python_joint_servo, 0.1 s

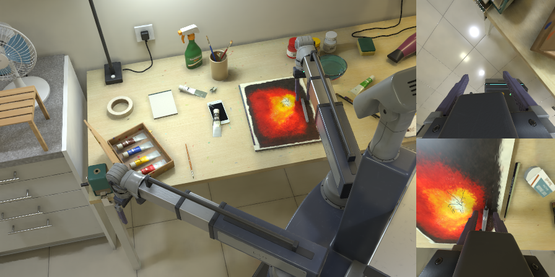R joints 50 123 104 1 -111 3, 403 -583 785, -22 28 -94, -79 -61 0, 34. L joints 6 99 123 0 -90 0, 670 233 770, 0 0 -100, 9 -100 0, 80. Torso joints 519. Camera -117 711 2222, 40 -49 -78, -82 -57 -7
right.servo_j([0.870, 0.123, 0.104, 0.015, -1.930, 0.045])
right.gripper.move(0.034)
left.servo_j([0.101, 0.099, 0.123, -0.001, -1.567, -0.006])
left.gripper.move(0.080)
torso.move(0.519)

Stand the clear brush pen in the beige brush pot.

right.servo_j([0.870, 0.123, 0.104, 0.015, -1.931, 0.044])
torso.move(0.513)
